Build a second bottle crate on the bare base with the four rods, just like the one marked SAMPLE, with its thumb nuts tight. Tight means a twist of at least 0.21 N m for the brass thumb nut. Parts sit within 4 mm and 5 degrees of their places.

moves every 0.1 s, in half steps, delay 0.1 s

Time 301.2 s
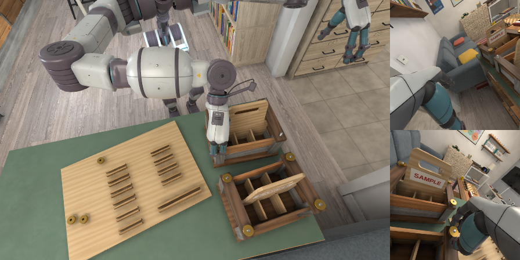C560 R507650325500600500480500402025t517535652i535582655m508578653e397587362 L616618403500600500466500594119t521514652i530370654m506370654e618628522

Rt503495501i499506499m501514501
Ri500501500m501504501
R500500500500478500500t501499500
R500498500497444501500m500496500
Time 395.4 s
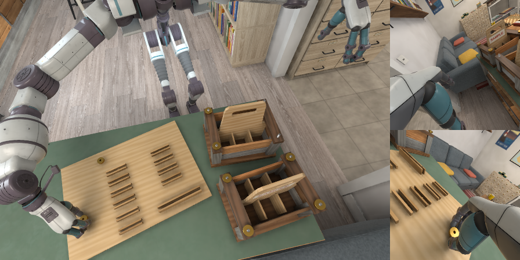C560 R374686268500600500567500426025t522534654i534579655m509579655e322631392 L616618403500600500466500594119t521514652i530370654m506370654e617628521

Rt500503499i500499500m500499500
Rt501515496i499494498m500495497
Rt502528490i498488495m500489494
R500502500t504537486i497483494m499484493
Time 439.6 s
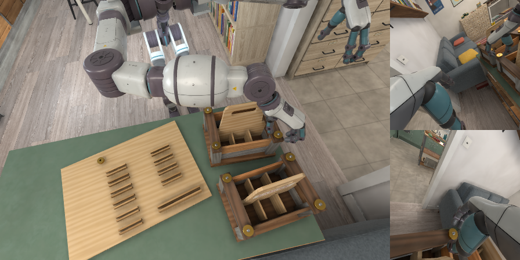C560 R561649334502600496592496461040t521528653i533588654m509588654e423599363 L616618403500600500466500594119t521514652i530370654m506370654e617628521

R501504503504432498500e526546503
R501504505503428499500
R501502505503426499500t500503500i500498500m500498500
R501504505503426499500t500506500i500495500m500495500
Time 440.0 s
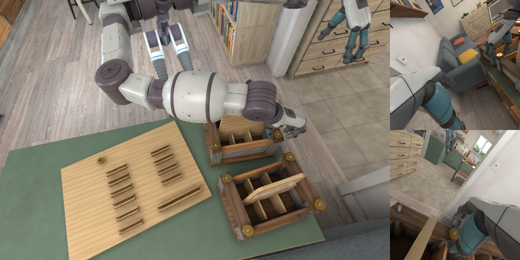C560 R561650334504600499599496511040t521528653i533588654m509588654e428609364 L616618403500600500466500594119t521514652i530370654m506370654e617628521

R500506504502430501500t500509500i500492500m500492500
R499504502501436503500t500511500i500490500m500490500e596488535
R500502500498448503500t500499499i500489500m500489500
R503498499497472505500t500505498i500500499m500501499
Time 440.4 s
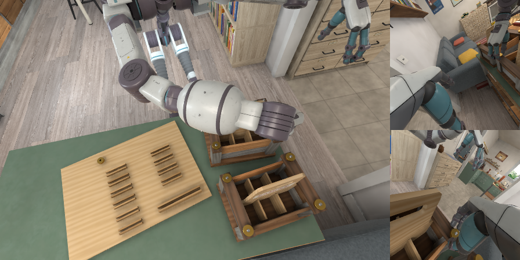C560 R561651335504600502580496559026t522534654i533580655m509581654e444612369 L616618403500600500466500594119t521514652i530370654m506370654e618628521

R502500497498498508500t501517494i499498498m499498497e519478511
R499500497499524506500t503529491i499495497m499495496
R499498502499542502500t501519495i499496498m500495498
R501498505501554498500t501519494i499493497m500495498
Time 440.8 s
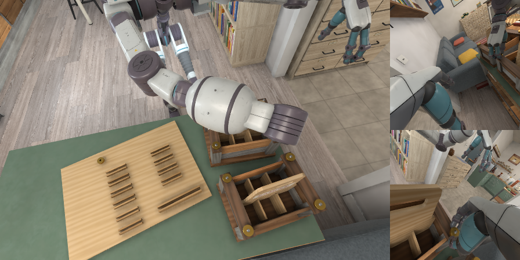C560 R560651334500600500578500563020t522537652i533578653m508578652e449608371 L616618403500600500466500594119t521514652i530370654m506370654e617628521

R503496506502560497500t501521493i498491497m500492497e416496470
R502496508503564495500t502524491i498490497m500491496
R502496508503566495500t503528490i498489497m500489496
R503496506500564496500e448462486
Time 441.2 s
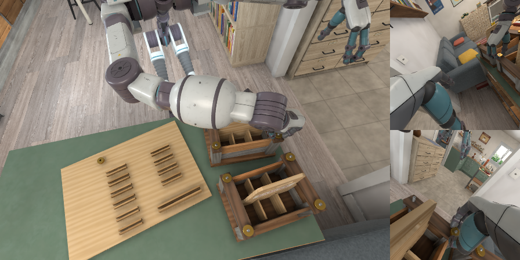C560 R560651334501600501597499523019t521538652i533577653m508578652e432608365 L616618403500600500466500594119t521514652i530370654m506370654e617628521

R504496505499562497500t504530489i498486496m499487495
R505496503499562497500
R504496500499562497500e487442502
R505494499498564499500
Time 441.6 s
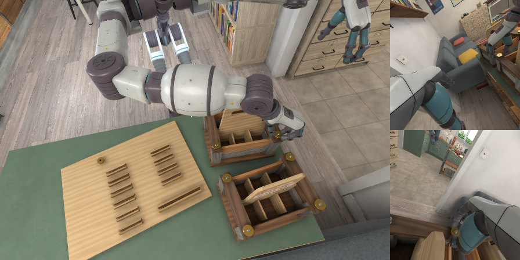C560 R561651335502600500597498476018t521539652i533576653m508577653e423599363 L616618403500600500466500594119t521514652i530370654m506370654e617628521

R505494499498568499500
R505492496498572499500
R505492496498574499500e538456518
R504492498497576498500t511532488e554456522
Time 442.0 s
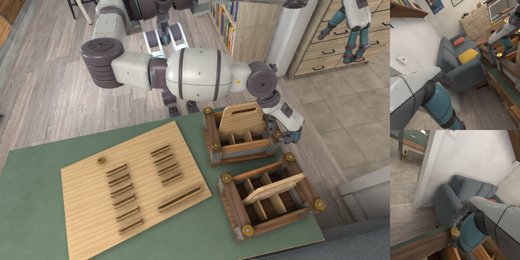C560 R561651334502600499573498432018t515538652i533576654m508577653e426588365 L616618403500600500466500594119t521514652i530370654m506370654e617628521

R503492499497578501500e566466526
R503492502497580501500t518531489m500490496e575478530
R507492504499578502500i498485494e583492532
R509494505499576502500
